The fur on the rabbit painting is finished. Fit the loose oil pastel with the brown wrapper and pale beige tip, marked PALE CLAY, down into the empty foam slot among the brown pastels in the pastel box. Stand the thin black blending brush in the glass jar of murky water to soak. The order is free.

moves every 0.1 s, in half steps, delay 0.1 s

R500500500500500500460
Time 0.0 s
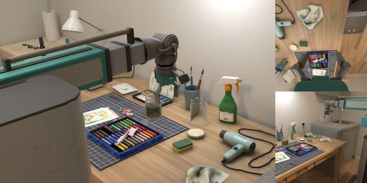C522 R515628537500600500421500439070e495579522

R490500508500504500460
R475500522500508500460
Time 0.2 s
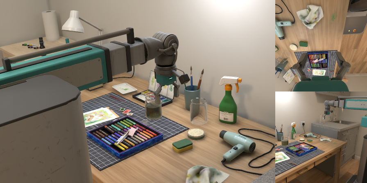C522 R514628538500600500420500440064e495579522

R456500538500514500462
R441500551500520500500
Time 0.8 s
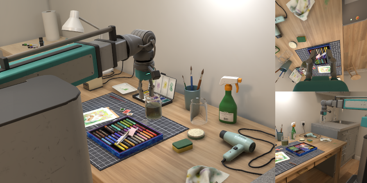C522 R493628556501600499408500461026e477579537

R421500568502526500500
R421500568502526502500
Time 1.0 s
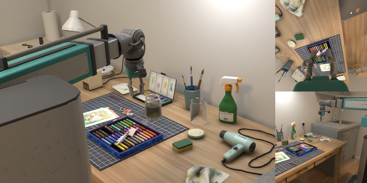C522 R487628562501600500405501468026e474579540

R423500568500526502500
R423500568500526502500
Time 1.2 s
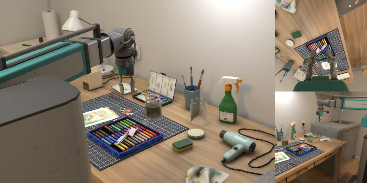C522 R478628569500600500403500477026e467579546

R421500568502528500500
R421500568502528500500
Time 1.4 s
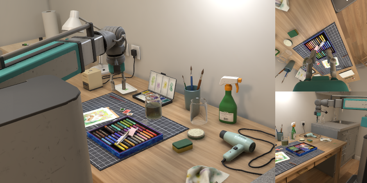C522 R468628578501600500401500490026e456579556

R421500568500526502500
R423500570500526502500
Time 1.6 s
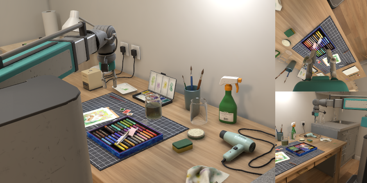C522 R461628584501600500400500498026e453579559

R423500570502526500500
R421500568502526500500
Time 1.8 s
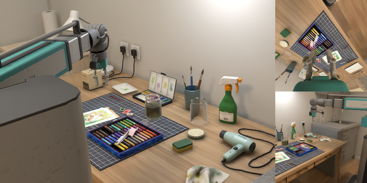C522 R453628592500600499400500507026e446579567

R421500568500526500500
R421500568500526502500
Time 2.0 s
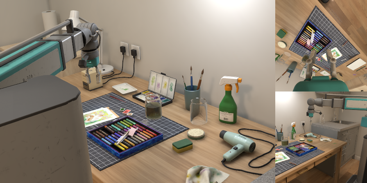C522 R444628599501600500402501517026e439579573

R421500568502526502500
R423500568502526500500
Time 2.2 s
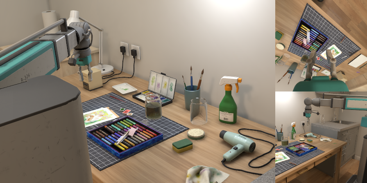C522 R435628607500600499404500527026e432579581

R423500570500528500500
R421500568500528502500
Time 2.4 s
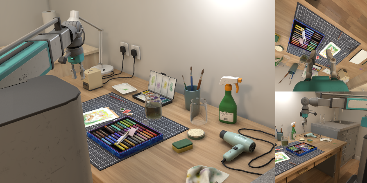C522 R427628614501600500407501537026e425579587

R421500568502526502500
R423500568502526500500
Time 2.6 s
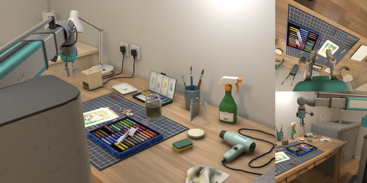C522 R416628624500600500413500549026e414579599

R425500567500524500500
R426500563500524500500
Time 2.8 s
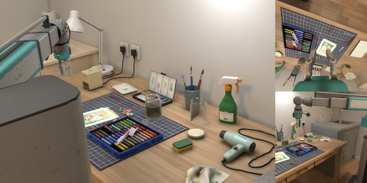C522 R410628629500600500416500555026e410579602

R439500551500520500500
R456500536502514502500
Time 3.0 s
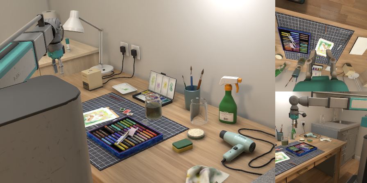C522 R402628636501600500422501562026e403579610

R477500522502508502500
hold
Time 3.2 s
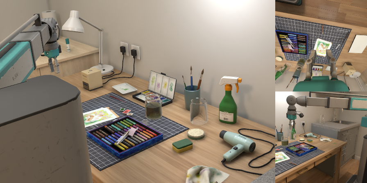C522 R398628640500600500425500566026e398579615

R498500500
R500500498500500500500
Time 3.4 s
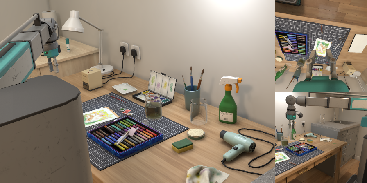C522 R397628640500600500425500566026e398579615

R500500500
R500502500
R500508500e500510500
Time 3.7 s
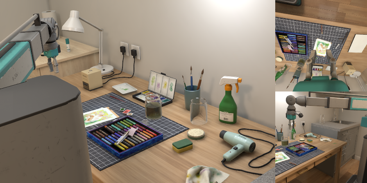C522 R397628640500600500425500566026e398579615

R500518500e500520500
R500528500e500530500
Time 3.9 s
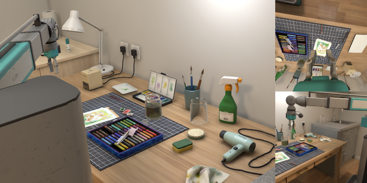C522 R397628640500600500425500566026e398580615

R500538500e500536500
R500546500e500542500
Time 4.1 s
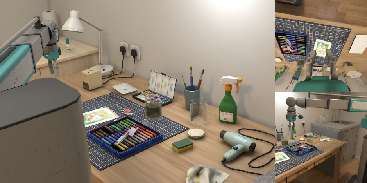C522 R397631640500600500425500566026e398583615

R500552500e500544500
R500556500e500544500
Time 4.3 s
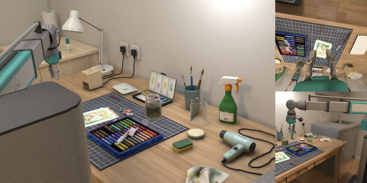C522 R397637640500600500425500566026e398590615

R500556500e500544500
R500554500e500544500
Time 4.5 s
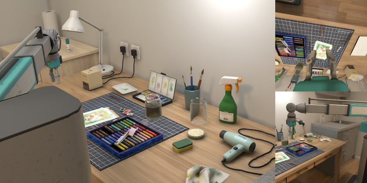C522 R397641640500600500425500566026e398592615

R500556500e500544500
R500556500e500544500
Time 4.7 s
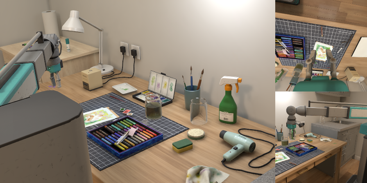C522 R397647640500600500425500566026e398600615

R500556500e500544500
R500556500e500544500
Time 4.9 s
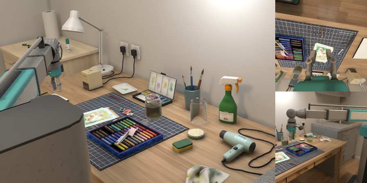C522 R397651640500600500425500566026e398602615

R500556500e500544500
R500556500e500544500
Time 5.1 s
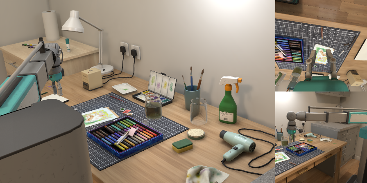C522 R397657640500600500425500566026e398610615

R500558500e500544500
R500558500e500544500
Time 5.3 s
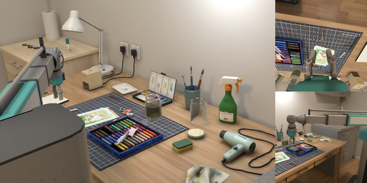C522 R397662640500600500425500566026e398615615

R500556500e500544500
R500556500e500544500
